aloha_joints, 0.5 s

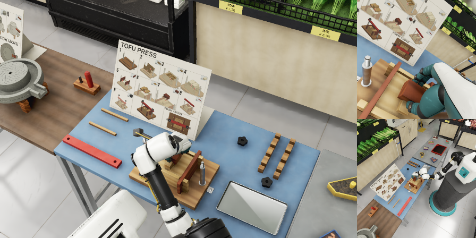R joints 18 4 110 -24 -101 52, 470 -328 129, 9 6 -99, 50 -87 -1, 34, tips 16 21 124, 24 71 125, 6 71 125, -10 43 56, -22 41 51. Torso joints 357. Base. Camera -233 -2 1228, 58 -29 -76, -50 -87 -4
[0.322, 0.078, 1.919, -0.425, -1.757, 0.901, 0.36, 0.016, 0.021, 0.124, 0.024, 0.071, 0.125, 0.006, 0.071, 0.125, -0.010, 0.043, 0.056, -0.022, 0.041, 0.051, 0.357, 0.000, 0.000, 0.000]

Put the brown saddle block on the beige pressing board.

[0.369, 0.037, 1.830, -0.521, -1.778, 0.831, 0.20, 0.018, 0.046, 0.117, 0.022, 0.057, 0.122, 0.006, 0.058, 0.121, -0.010, 0.043, 0.056, -0.021, 0.041, 0.052, 0.357, 0.000, 0.000, 0.000]
